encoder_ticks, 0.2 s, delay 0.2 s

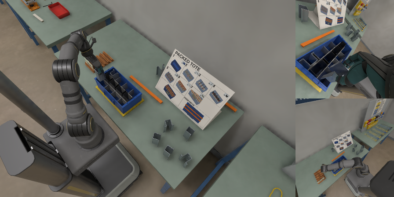R joints -52 22 3 90 -17 92 148, 322 274 200, 0 14 -99, 0 -99 -14, 29, tips 12 18 104, 18 59 105, 3 60 105. Torso joints 585. Base. Camera 61 -450 1031, 36 39 -85, 74 -67 0
1458,2300,2086,3070,1850,3099,3732,29,12,18,104,18,59,105,3,60,105,585,0,0,2048

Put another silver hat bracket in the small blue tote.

1449,2295,2087,3099,1842,3072,3755,14,14,37,99,17,48,102,3,54,103,585,0,0,2048
